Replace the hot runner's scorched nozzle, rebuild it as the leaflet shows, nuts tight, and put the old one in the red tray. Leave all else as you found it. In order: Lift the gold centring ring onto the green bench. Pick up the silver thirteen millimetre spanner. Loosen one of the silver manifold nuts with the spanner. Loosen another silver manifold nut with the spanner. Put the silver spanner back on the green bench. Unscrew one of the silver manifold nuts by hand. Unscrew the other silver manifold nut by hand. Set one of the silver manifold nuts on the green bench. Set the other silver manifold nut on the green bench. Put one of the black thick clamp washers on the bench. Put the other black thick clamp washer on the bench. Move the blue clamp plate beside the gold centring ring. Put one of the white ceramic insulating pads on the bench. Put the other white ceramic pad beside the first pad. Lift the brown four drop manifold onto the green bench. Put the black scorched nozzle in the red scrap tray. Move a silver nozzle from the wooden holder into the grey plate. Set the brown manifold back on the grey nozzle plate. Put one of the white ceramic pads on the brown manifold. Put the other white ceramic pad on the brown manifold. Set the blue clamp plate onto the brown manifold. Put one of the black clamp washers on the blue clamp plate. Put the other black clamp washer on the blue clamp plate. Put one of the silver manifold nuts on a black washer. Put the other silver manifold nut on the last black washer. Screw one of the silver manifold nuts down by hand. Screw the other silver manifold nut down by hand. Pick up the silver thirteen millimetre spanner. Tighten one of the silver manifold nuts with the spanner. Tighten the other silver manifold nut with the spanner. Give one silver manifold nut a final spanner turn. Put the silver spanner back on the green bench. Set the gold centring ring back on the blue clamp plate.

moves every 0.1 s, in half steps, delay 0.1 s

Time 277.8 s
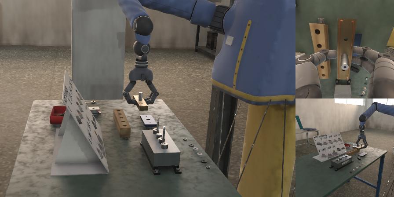C517 R503627652502600501598497520032t500472658i515526660m485526660e471498747

R524460409e500482414
R524462409e503484415
R526462408e506482415
R526462408e510482414
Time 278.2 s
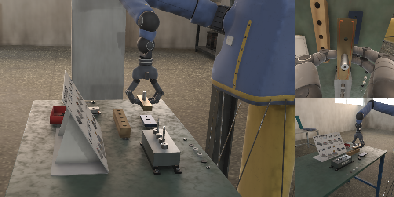C517 R507620633502600501598497520032t500472658i515526660m485526660e470493727

R524462406e513482415
R524462406e514488416
R524464409e517486420
R524466406498500501500e520488417
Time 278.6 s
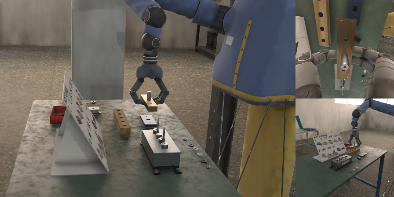C517 R512614614502600502598497520032t500472658i515526660m485526660e472490708

R524468406e523488418
R524470406e526492415
R524470406e529492415
R526474405e530494417
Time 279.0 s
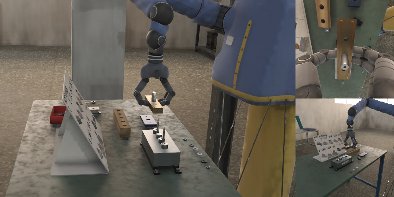C517 R516609594502600502598498520032t500472658i515526660m485526660e477487689

R526476405e533500415
R524484406e534504416
R524492412e534508422
R520508430498500501500e526516435
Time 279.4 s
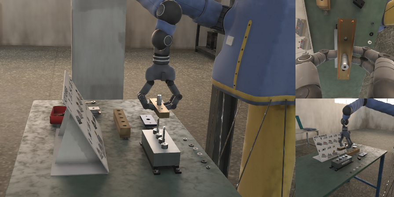C517 R521607574502600502598497520032t500472658i515526660m485526660e484486671

R514520452e518522451
R508520477e506520475
R502512496e500516493
R501502504e497510500
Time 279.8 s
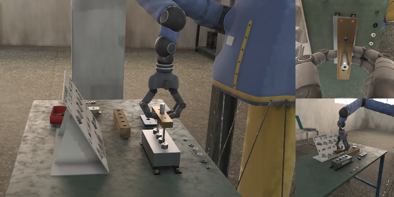C517 R523612564502600502598498520032t500472658i515526660m485526660e488490660

Re498504501
R503490500
hold
hold
R503494500
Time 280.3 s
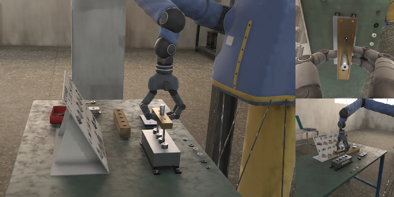C517 R523613565502600501598498520032t500472658i515526660m485526660e487491661

R503498500
R503500500
R503500500
R503498500i500484492m500485494
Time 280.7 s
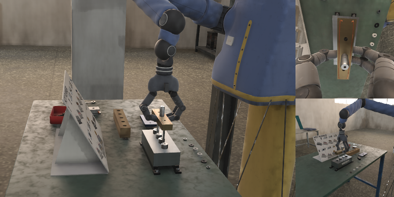C517 R523614565502600501598498520032t500472658i515526660m485526660e487492660

R503498500
R503502498
R504506499
R503508500
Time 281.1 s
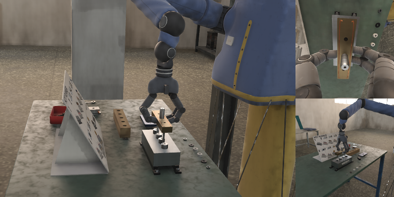C517 R523616565502600501598498520032t500472658i515526660m485526661e487493660

R503506500
R503500500
hold
hold
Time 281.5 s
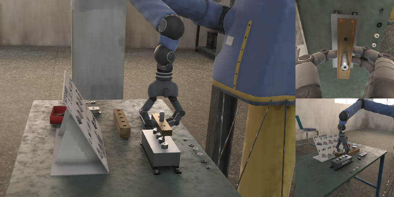C517 R523619565502600501598498520032t500472658i515526660m485526661e487495660

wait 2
R503500500
R503510500
R503520500e498518494
R502524499e500516493
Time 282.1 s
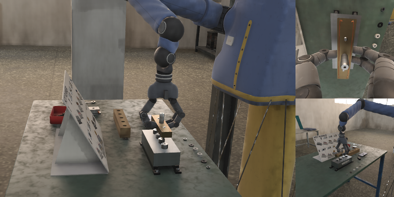C517 R523621565502600501598498520032t500472658i515526660m485526661e486496659

R502522499e500518493
R503518500e500518493
R503510500e498516497
R503506500e497512500
